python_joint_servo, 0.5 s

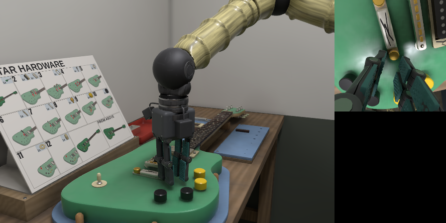R joints 115 33 59 111 -76 -67 -71, 678 -69 73, 0 0 -100, -62 -78 0, 25. Torso joints 634. Base. Camera 469 568 379, 32 -92 -24, -94 -33 0
arm.servo_j([2.001, 0.571, 1.026, 1.943, -1.327, -1.172, -1.248])
arm.gripper.move(0.025)
torso.move(0.634)
base.move(0.000, 0.000, 0.000)

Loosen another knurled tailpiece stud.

arm.servo_j([1.997, 0.568, 1.021, 1.942, -1.331, -1.165, -1.246])
arm.gripper.move(0.000)
